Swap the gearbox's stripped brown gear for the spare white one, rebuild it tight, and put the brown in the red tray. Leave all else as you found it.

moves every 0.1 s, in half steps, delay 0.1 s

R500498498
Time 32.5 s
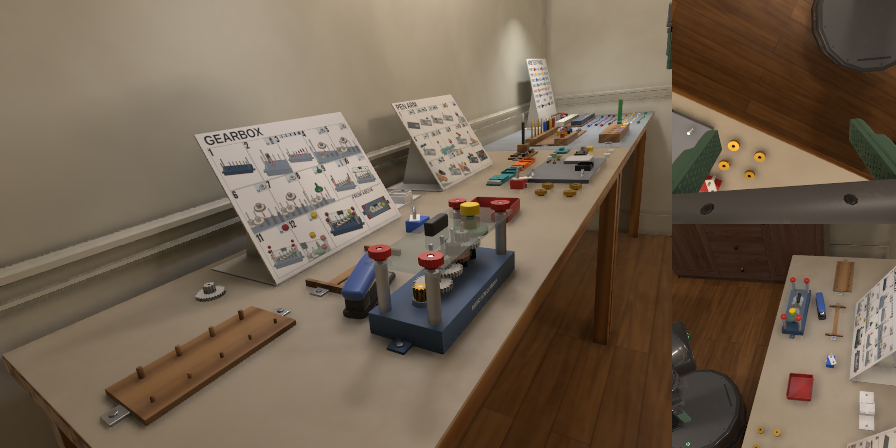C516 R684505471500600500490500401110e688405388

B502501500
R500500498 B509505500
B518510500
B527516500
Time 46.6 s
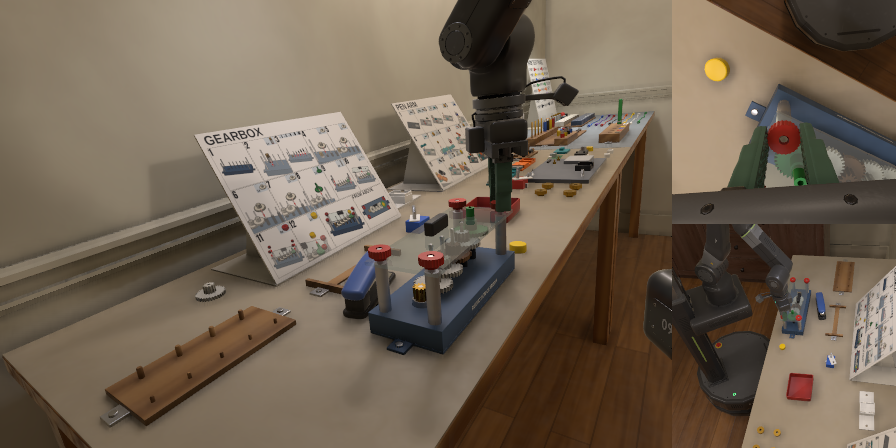C516 R562546401500600500500500400026e581409354

R500500498500380500500
R500500498500380500500
R500498498500380500500
R500498498500380500500
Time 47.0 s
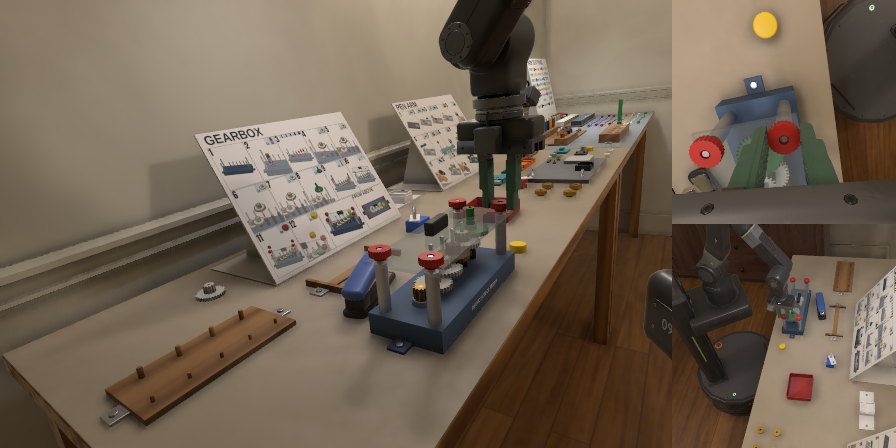C516 R562546401500600500578500437026e581409354

R500498498500380500500
R500498498500388500515
R500500498500424500510
R500500498500464500500
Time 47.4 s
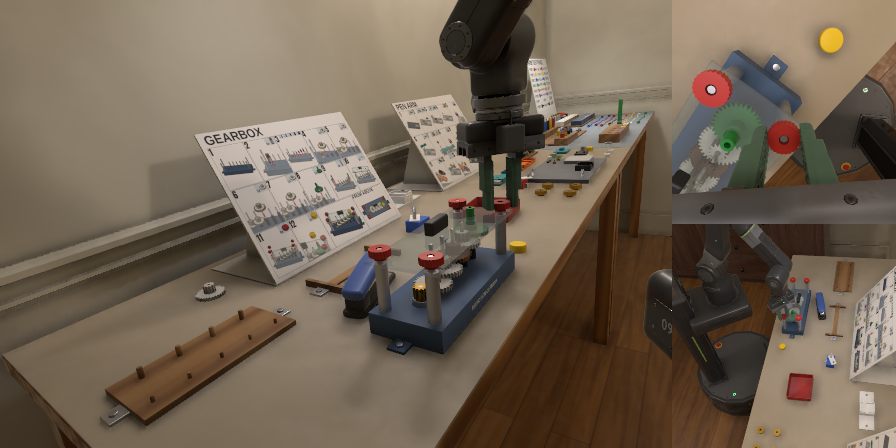C516 R562546401500600500599500515026e581409353

R500500498500488500500
hold
hold
hold
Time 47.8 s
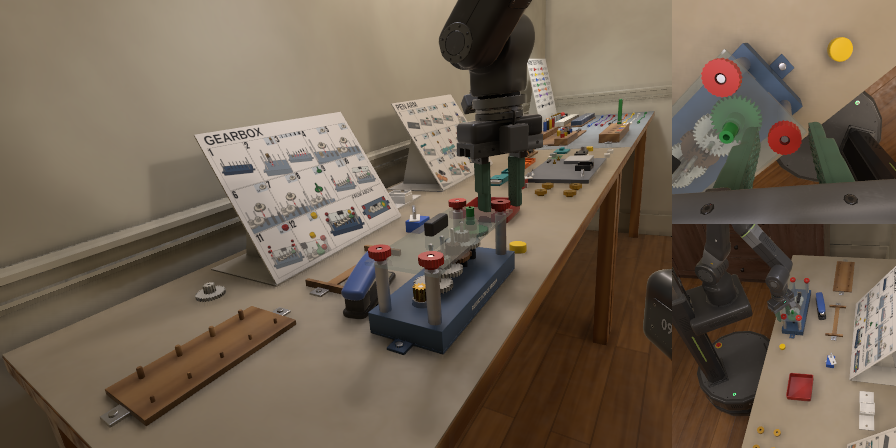C516 R562546401500600500597500524041e581409353

R502498500500500500505
hold
R500498498
hold
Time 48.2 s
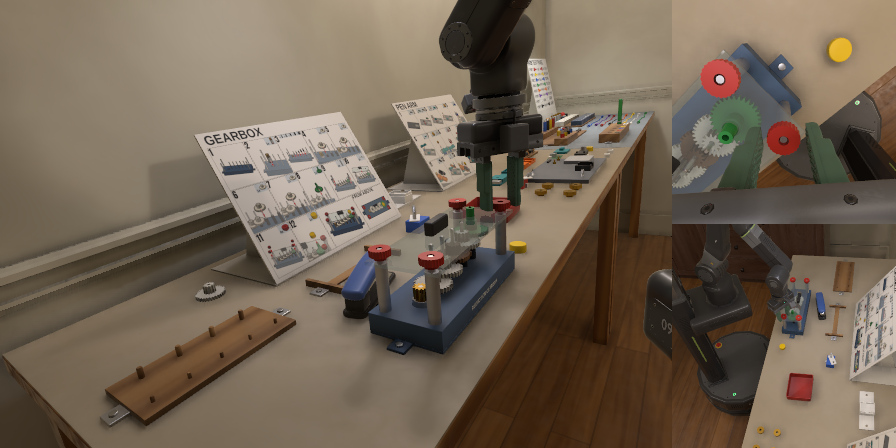C516 R562546401500600500597500524036e581409354

hold
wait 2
R502500498500550500500
R502500498500600500500
R500500498500618500500
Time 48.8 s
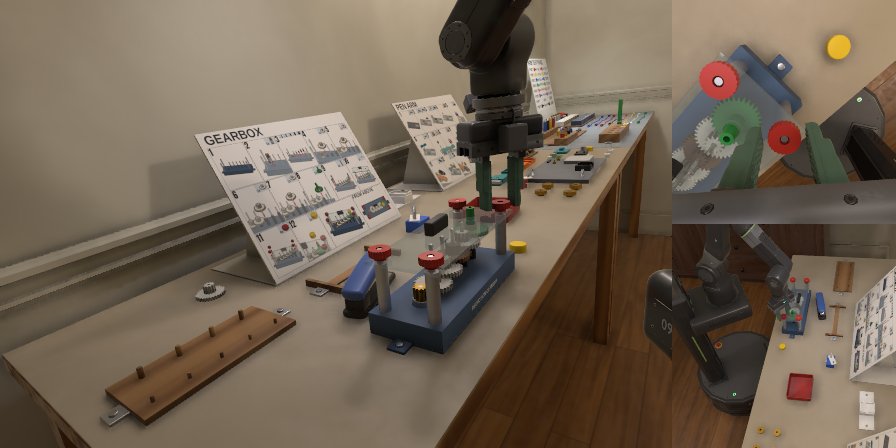C516 R562546401500600500599500510036e581409353

R500498498500618500500
R500498498500620500500
R500498498500620500500
R500500498500620500500
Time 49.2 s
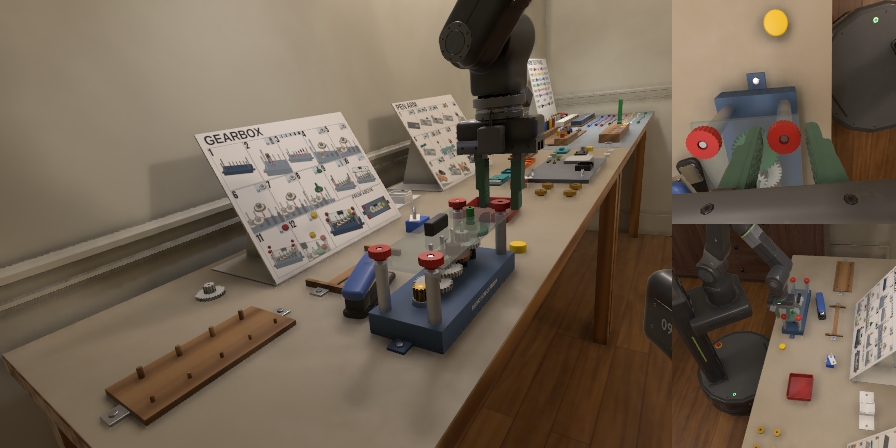C516 R562545401500600500571500430036e581409353

R502500500500620500500
R502500498500620500500
R500498498500620500500
R500498498500620500500
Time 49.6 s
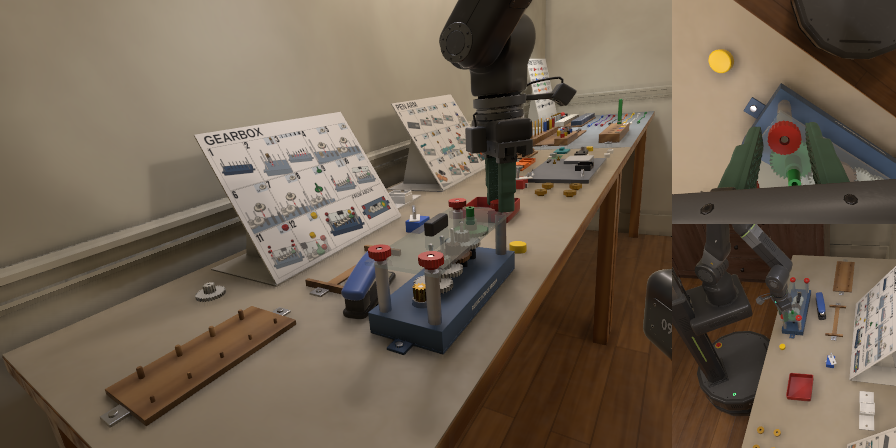C516 R562546401500600500490500400036e581409354

R500500498500620500500
R502500498500620500500
R500498498500620500500
R500498498500620500500
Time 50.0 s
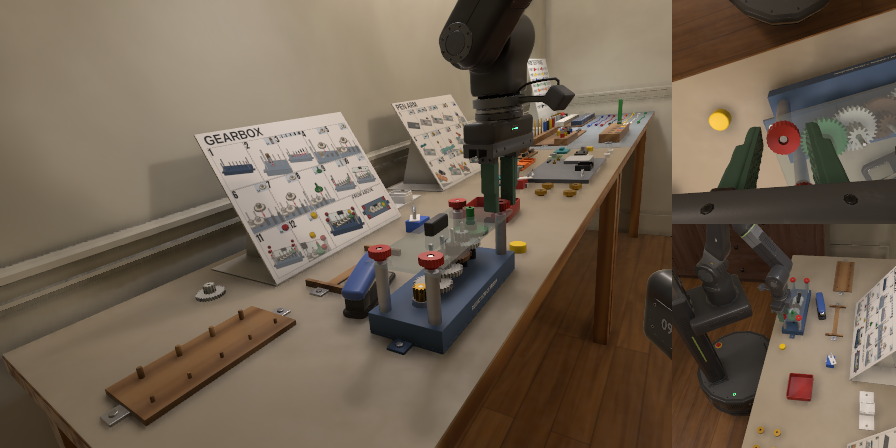C516 R562546401500600500416500445036e581409353

R500500498500618500500
R502500498500618500500
R502498500500620502500
R500498498500620502500
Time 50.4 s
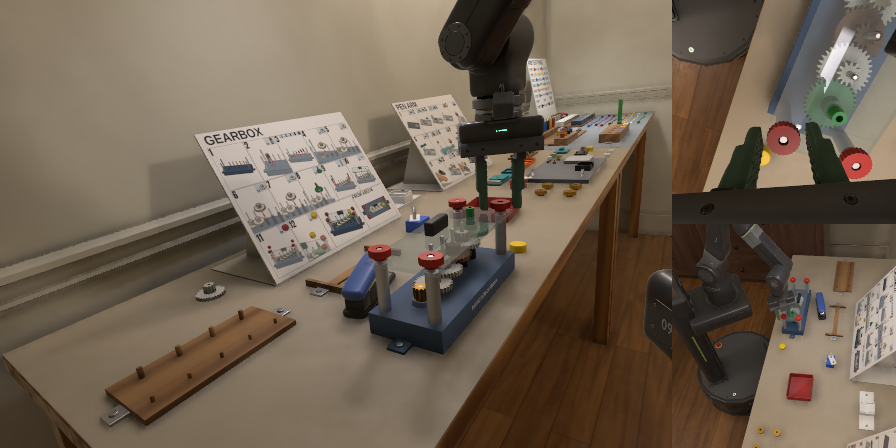C516 R562546401500600500405500530036e581410354

R500500498500620500500
R500500498500620500500
R500498498500620500500
R502498498500620500500
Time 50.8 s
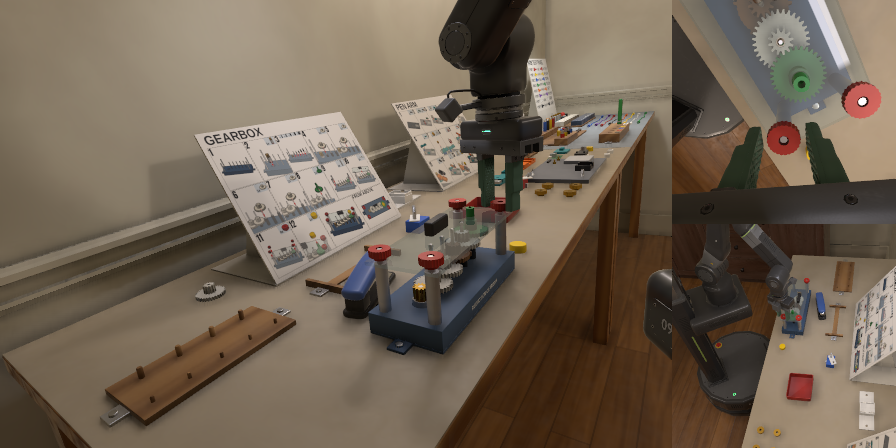C516 R562546401500600500463500593036e581409354

R502500498500612500480
R500500498500576500500
R500498498500536500500
R500498498502512500500
